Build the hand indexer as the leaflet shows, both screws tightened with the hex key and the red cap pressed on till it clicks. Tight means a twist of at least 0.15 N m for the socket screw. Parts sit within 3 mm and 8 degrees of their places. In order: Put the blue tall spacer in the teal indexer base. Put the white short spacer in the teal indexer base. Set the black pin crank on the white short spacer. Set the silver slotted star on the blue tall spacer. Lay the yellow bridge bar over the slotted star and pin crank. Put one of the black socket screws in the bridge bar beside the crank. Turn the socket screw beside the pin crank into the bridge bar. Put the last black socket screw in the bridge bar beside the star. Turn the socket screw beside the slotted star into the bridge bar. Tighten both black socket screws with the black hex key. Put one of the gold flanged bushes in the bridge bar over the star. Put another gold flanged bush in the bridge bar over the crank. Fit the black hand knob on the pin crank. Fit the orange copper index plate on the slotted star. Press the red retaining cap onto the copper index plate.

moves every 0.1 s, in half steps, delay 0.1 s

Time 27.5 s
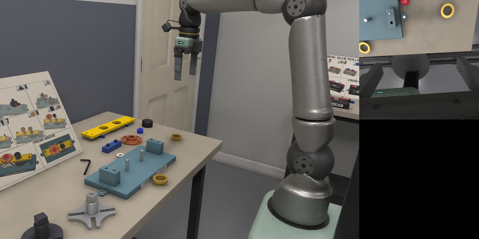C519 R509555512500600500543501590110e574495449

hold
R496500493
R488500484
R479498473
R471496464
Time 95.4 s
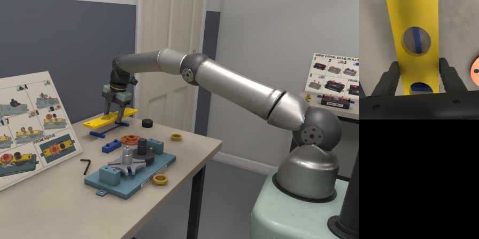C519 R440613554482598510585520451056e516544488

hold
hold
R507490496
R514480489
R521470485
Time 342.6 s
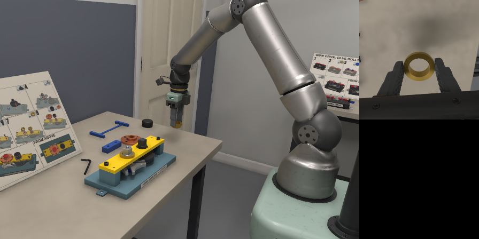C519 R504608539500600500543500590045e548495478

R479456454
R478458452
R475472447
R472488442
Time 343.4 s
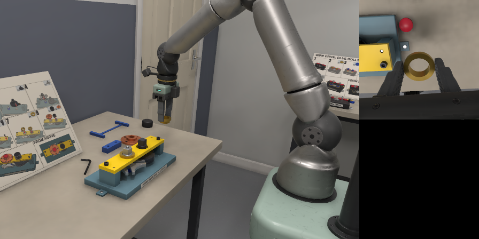C519 R493595515500600500543500590045e549487463

R470494439
R468494440
R471496440
R474496441
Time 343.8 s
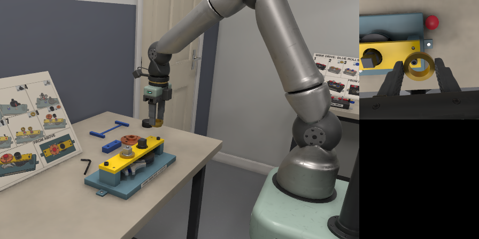C519 R486594500500600500543500590045e548485457

R474496441
R474496441
R477500446
R481508458
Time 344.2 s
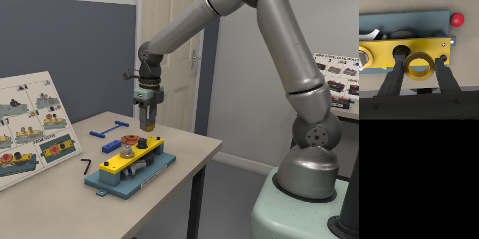C519 R480593487500600500543500590045e547485452

R488520477
R496528493
R500518500
hold
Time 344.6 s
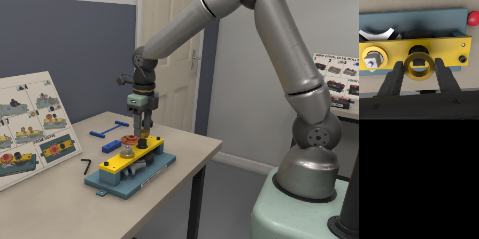C519 R477597481500600500543500590045e544486451

R500500500
hold
hold
R502500499
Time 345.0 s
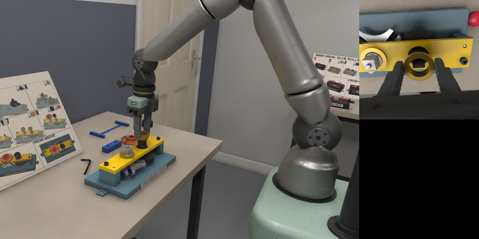C519 R477598481500600500543500590045e544486451

R501502497
R501504497
R500504500
R500504500
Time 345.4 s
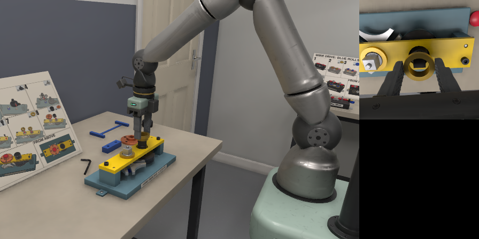C519 R477599481500600500543500590045e544486451

R500504500
hold
R500502500
R500506500
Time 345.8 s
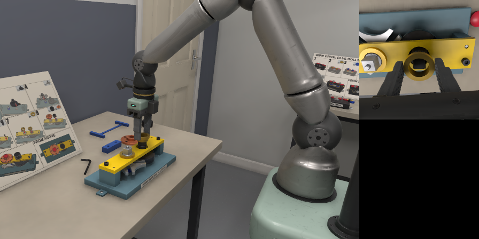C519 R477599481500600500543500590045e544487451

R500508500
R500508500
R502506499
R500508500
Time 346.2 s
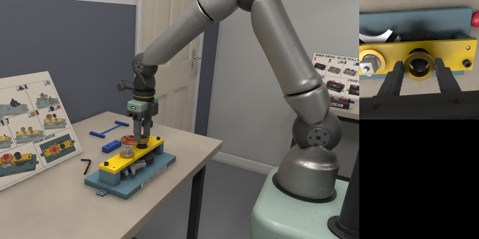C519 R477601481500600500543500590045e543487452

R500508500
hold
hold
hold
hold
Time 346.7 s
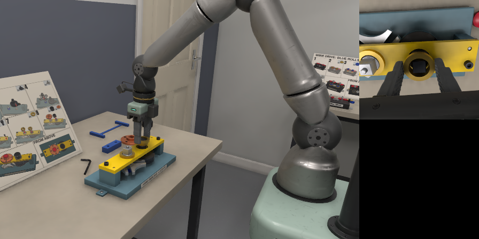C519 R477602481500600500543500590045e542488452

R500502500
hold
R502502499
R502502499
R499504498
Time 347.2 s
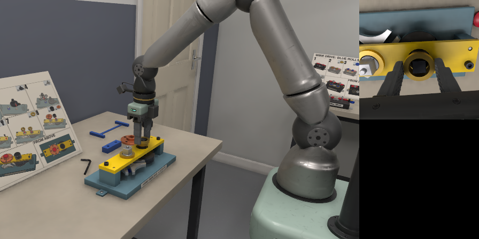C519 R478603481500600500543500590045e542488452

R499504498
R500502500
R502502499
R500504500
R499504498
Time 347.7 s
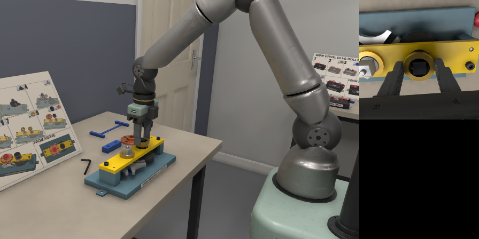C519 R477604481500600500543500590045e542488452

R499502498
R500502500
hold
R500502500
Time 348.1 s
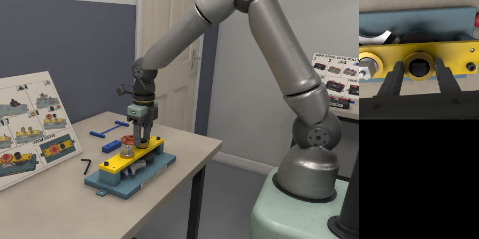C519 R477605481500600500543500590045e541488452

R500502500
R500504500
R500504500
R500502500
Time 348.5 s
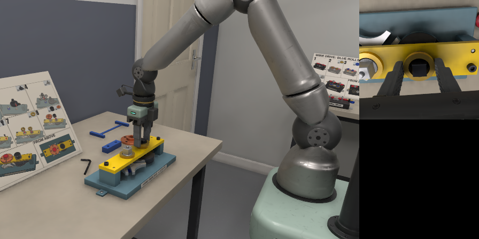C519 R477605481500600500543500590045e541488452

R500504500
hold
R500500500
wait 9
R501502502
hold
R500504500
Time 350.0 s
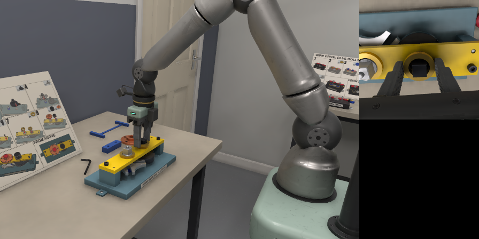C519 R477605481500600500543500590045e541489452

R500504500
R500504500
R500506500
hold
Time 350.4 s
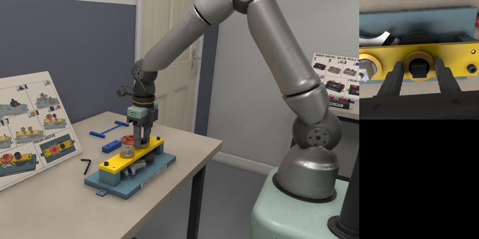C519 R477606481500600500543500590045e540489452

R502506499
hold
R502506499
hold
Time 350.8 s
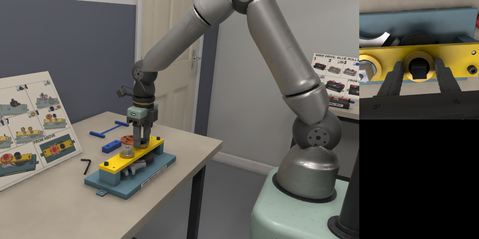C519 R477606481500600500543500590045e540489452

R502508499
hold
R500500500
hold
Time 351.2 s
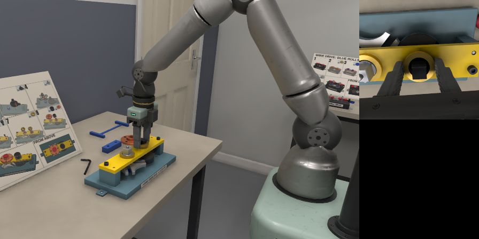C519 R477606481500600500543500590045e540489453

R502500499
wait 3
R502500499500500500500
hold
R502500499501500502500
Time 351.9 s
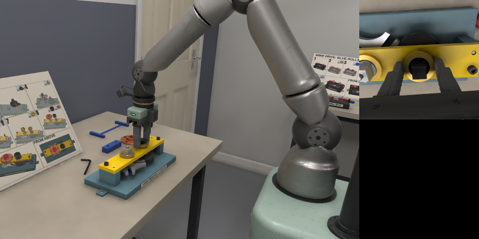C519 R477606481499600500543500590045e540489452

R502500499502500503500
R502498499503500505500
R502498499501500506500
R502498499501500506500
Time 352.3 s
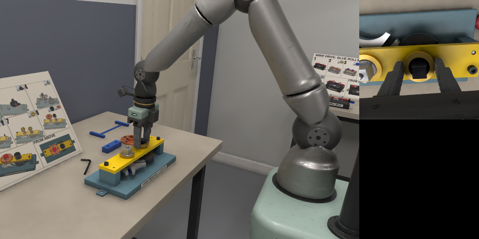C519 R477606481497600502543500590045e542488452

R500498500503500505500
R500498500503500505500
R500500500503500505500
R500498500501500506500
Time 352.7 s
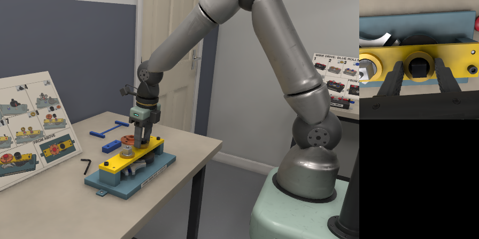C519 R477606481492600504543500590045e543487451

R500498500501500506500
R500498500503500505500
R499498498502500503500
R502500499501500502500
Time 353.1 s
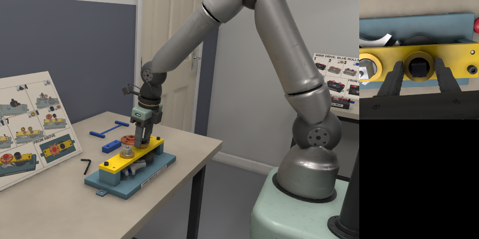C519 R477605481488599505543500590045e545486450

R500500500501500502500
hold
hold
hold
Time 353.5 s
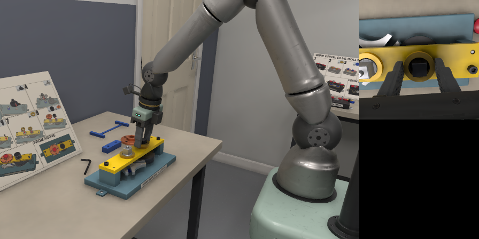C519 R477605481486599506543500590045e545485450

R498500501501500502500
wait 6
R500502500
hold
R500502500
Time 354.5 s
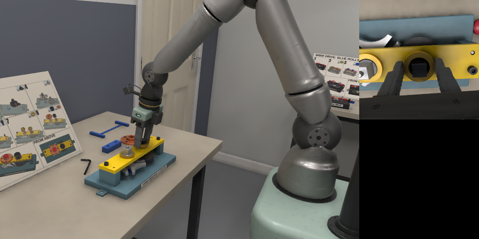C519 R477606481486599507543500590045e545485450

R500502500
hold
R500502500
hold
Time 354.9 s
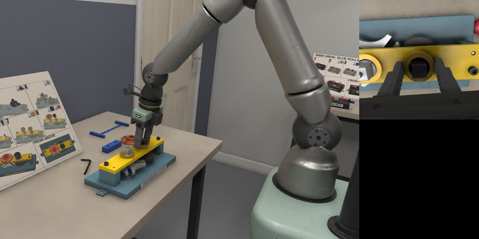C519 R477606481486599507543500590045e545485450

R500502500
R500502500
hold
R500502500
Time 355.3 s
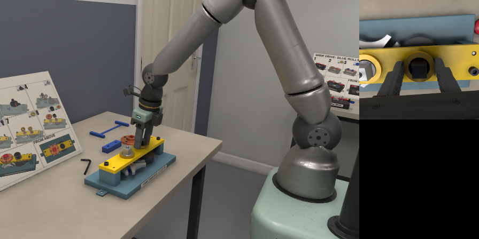C519 R477607481486599507543500590045e545486450

hold
R498502501
hold
R498502501
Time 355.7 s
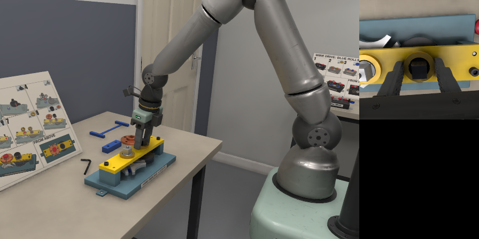C519 R477607481486599507543500590045e544486450

R498502501501500502500
R498502501
R497502499
R500500500
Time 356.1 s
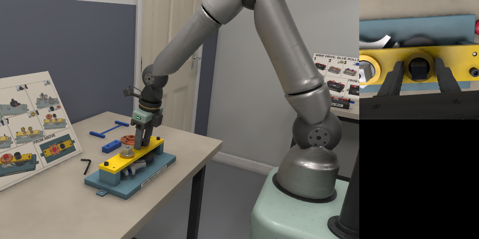C519 R477607481485599507543500590045e544486451

R498500501
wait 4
R498500501500500500514
R498500501500500500513
hold
hold
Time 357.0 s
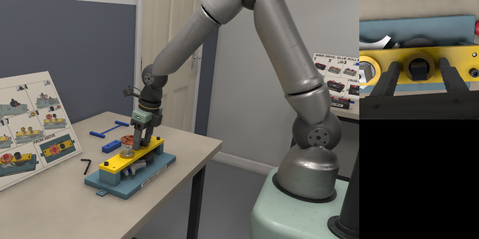C519 R477607481486599507543500590059e544486451

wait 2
R502494499
R503486498498500497500
R503478498497500495500
R502472499497500495500
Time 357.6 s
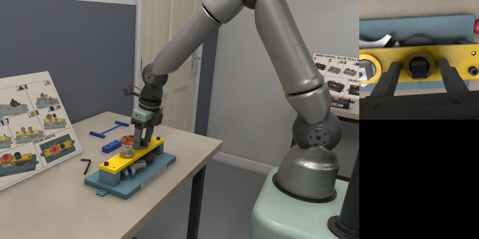C519 R477606481486599507543500590058e545485450

R502470499497500495500
R502470499496500493500
R503476501
R503482501500500496500
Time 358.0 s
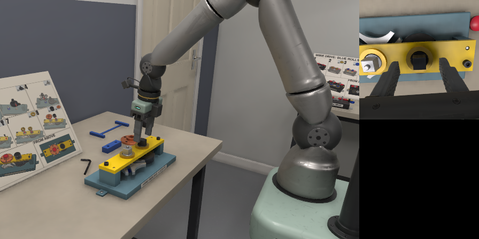C519 R478600481490599504543501590058e547484450

hold
hold
hold
hold
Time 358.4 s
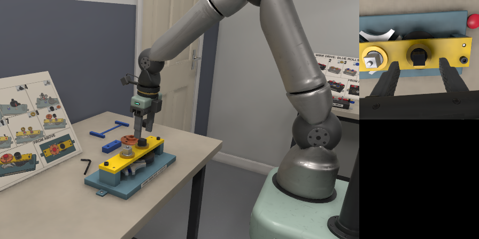C519 R478597481493600503543500590058e548484449

R499500510500500500503
R499498522
R499498533
R500498542499500498500
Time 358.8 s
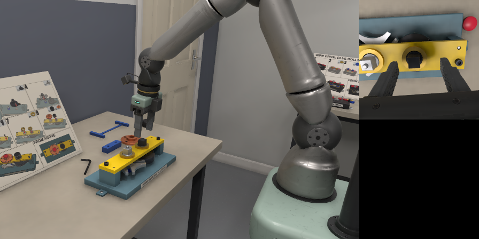C519 R478597484493600503543500590061e548484450

R498500555
R497500565499498498500
R497498568499498498503
R497500568
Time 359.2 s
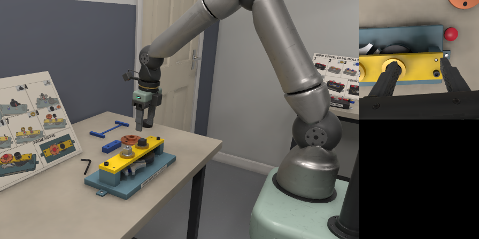C519 R478597495494600503542500591061e545487456

R498500569
R498500569500498500505
R495500569499498498500
R495500569
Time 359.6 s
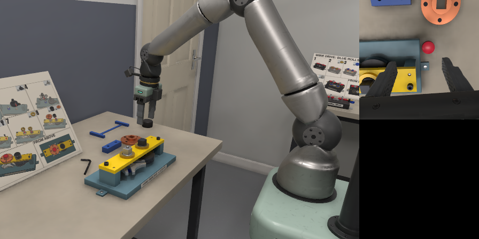C519 R477596512495600502541501591066e543491464

R498508567
R501516563499500498500
R498518562499498498500
R498518562
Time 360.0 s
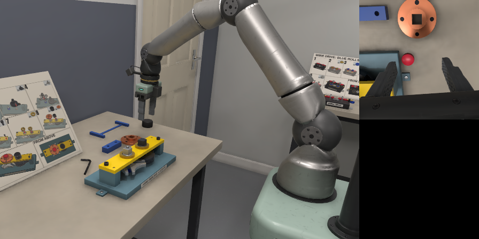C519 R476599527496600501541501591066e539497472

R498518562502500499500
R496520563501498497500
R497520565
R499520564
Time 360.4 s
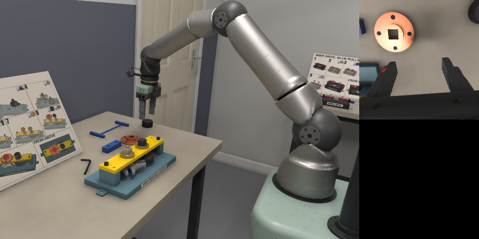C519 R476603541498600501539500592066e536505481

R498520562500500500500
R496520563499500498500
R496520563499498498500
R498520562
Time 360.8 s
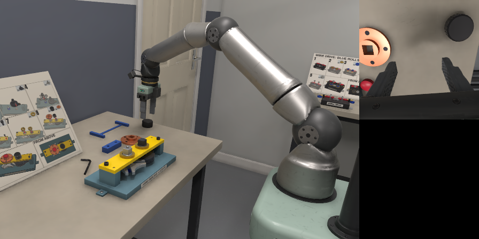C519 R475607555499600500539501592066e533516490

R499526559
R498530558502500499500
R497530549
R497526542500500500500
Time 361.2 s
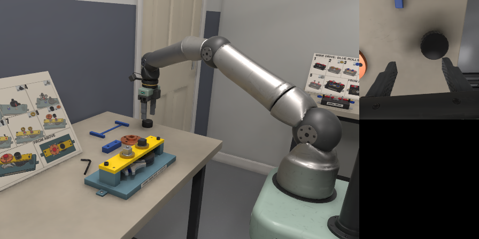C519 R475613568499600500539500592066e532531499

R498518532
R496514521500498500500
R499506510
R500504504
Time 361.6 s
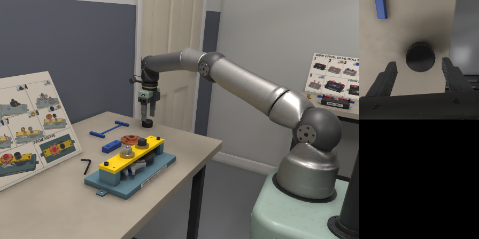C519 R474617574500600499538501593066e531544504

hold
hold
R500504500
R500506500
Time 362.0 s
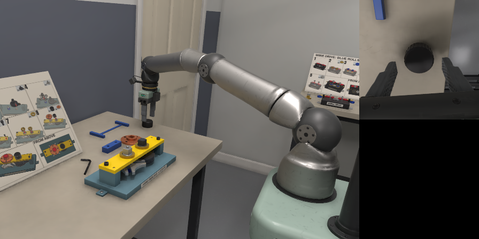C519 R474617574499600500538501593066e531545505

R498512501
R498516501500500500495
R499520503
R499520503
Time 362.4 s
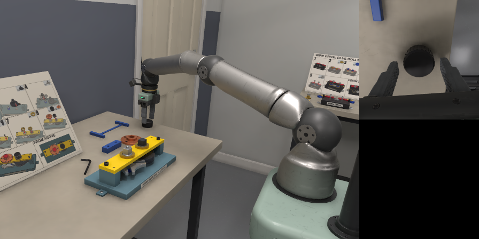C519 R474620574500600500538501593061e531547505

R498520501
R498518501500500500497
R498512501
R500508500
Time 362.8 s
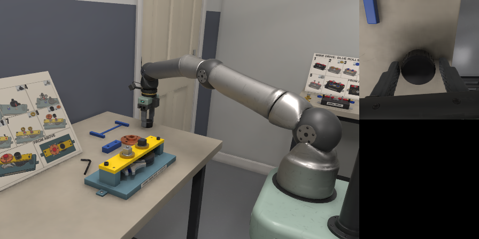C519 R474624575500600499538501593058e530550506

hold
hold
hold
R500500500500500500460
R500500500500500500460
